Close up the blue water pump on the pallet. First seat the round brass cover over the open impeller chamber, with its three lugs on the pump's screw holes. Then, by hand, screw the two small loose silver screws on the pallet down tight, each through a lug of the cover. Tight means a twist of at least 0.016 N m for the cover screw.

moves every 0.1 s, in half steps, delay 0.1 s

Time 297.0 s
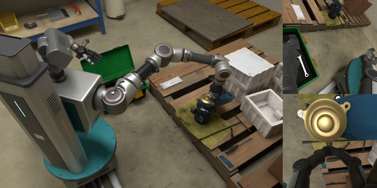C547 R598757465500600500585500552000t500492644i523606626m500504646r477603628e518683482 L412731538580551468492457410126t500576645i523426647m500426647r477426647e322762513

R498500502500382500500
R498500500500382500500e500488498
R498498500500382500500
R498500500500382500500
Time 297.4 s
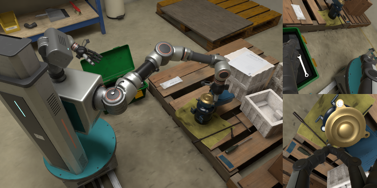C547 R598757465500600500512500599000t500492644i523606626m500504646r477603628e518680481 L412731538580551468492457410126t500576645i523426647m500426647r477426647e322762513

R498502500500390500500e501484496
R500500500500432500500
hold
hold
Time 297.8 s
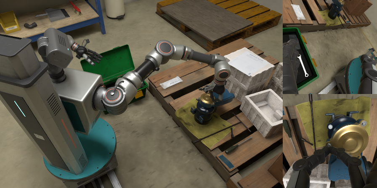C547 R598757465500600501450500587000t500492644i523606626m500504646r477603628e519677481 L412731538580551468492457410126t500576645i523426647m500426647r477426647e322762513

hold
R500514500
R500528500500508500500
R500522500500550500500
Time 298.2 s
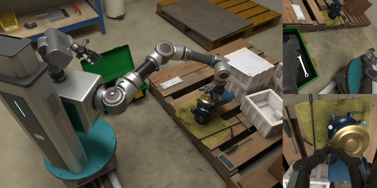C547 R598759465500600500451500587000t500492644i523606626m500504646r477603628e519678481 L412731538580551468492457410126t500576645i523426647m500426647r477426647e322762513

R502510500500594500500
R502510500500614502500e500518502
R502510500500618502500e502508498
R502510498500620500500
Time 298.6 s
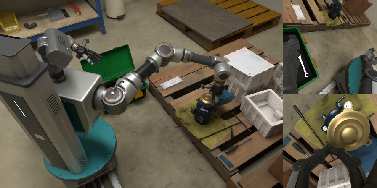C547 R598760465500600500518500598000t500492644i523606626m500504646r477603628e519681481 L412731538580551468492457410126t500576645i523426647m500426647r477426647e322762513

R500510498500620500500
R500510498500620500500e500514502
R500510498500620500500e498508502
R498510498502618500500
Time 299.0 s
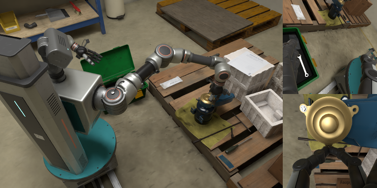C547 R599760465500600500593500537000t500492644i523606626m500504646r477603628e519684481 L412731538580551468492457410126t500576645i523426647m500426647r477426647e322762513

R498510498502618500500
R498510498500620502500e498514502
R496510499500620502500e495510503
R496510499500620500500e497512504
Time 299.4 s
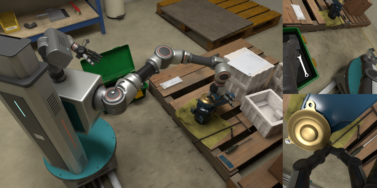C547 R599760464500600500592500460000t500492644i523606626m500504646r477603628e519686482 L412731538580551468492457410126t500576645i523426647m500426647r477426647e322762513

R496510499500618500500e500510502
R496510499500618502500e498510502
R496510501500620502500e498508502
R496510501500620500500
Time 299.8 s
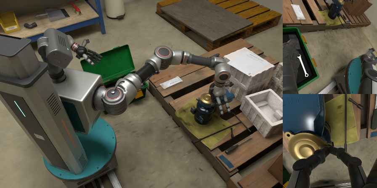C547 R598760464500600500526500404000t500492644i523606626m500504646r477603628e518687482 L412731538580551468492457410126t500576645i523426647m500426647r477426647e322762513

R495510503500618500500
R497510504502618500500e495510503
R497510504502618500500e498504502
R497510504500620502500e498508502
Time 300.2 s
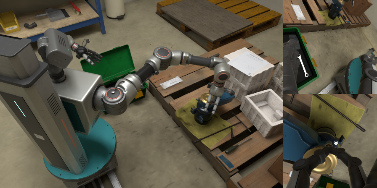C547 R598760464501600500441501419000t500492644i523606626m500504646r477603628e518689483 L412731538580551468492457410126t500576645i523426647m500426647r477426647e322762513

R497508504500612502500e498508502
R499500504500568500500
R500492502502516500500
R500490500500456502500
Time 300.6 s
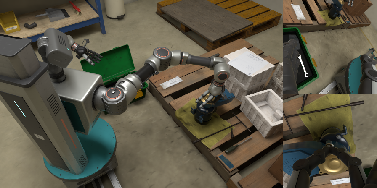C547 R597759465500600500405500468000t500492644i523606626m500504646r477603628e517689483 L412731538580551468492457410126t500576645i523426647m500426647r477426647e322762513

R502490498500406500500
R502496500500386500500e502490498
R500496500500382500500
R502496500500382500500e505488497
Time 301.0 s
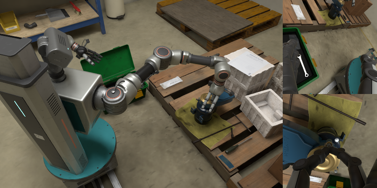C547 R597758464500600500446500416000t500492644i523606626m500504646r477603628e517688483 L412731538580551468492457410126t500576645i523426647m500426647r477426647e321761513

R502498498500382500500
R502496500500382500500
R502498500500382500500e500488498
R502502500500382500500
